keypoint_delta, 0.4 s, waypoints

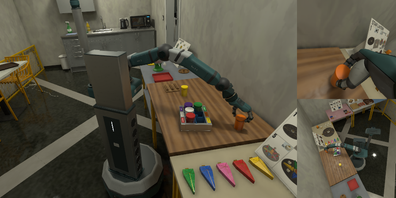R 494 609 794, 17 97 17, 70 0 -71, 49, tips 15 11 124, 21 75 126, 4 75 126. Base. Camera 691, -3 50 87, 100 6 0

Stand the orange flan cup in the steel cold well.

R500488500513501487487501513t501518498i500489498m500492499 B500500500
